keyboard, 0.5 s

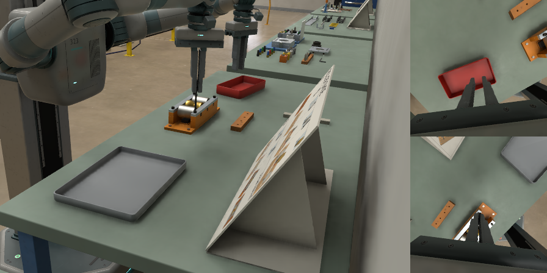R -7 334 1134, 0 100 0, -99 0 -16, 4. L 142 360 1531, -1 100 0, -72 -1 -69, 22. Base. Camera 467, 2 39 92, 100 -5 0

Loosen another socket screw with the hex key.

R> f9 w1 x4
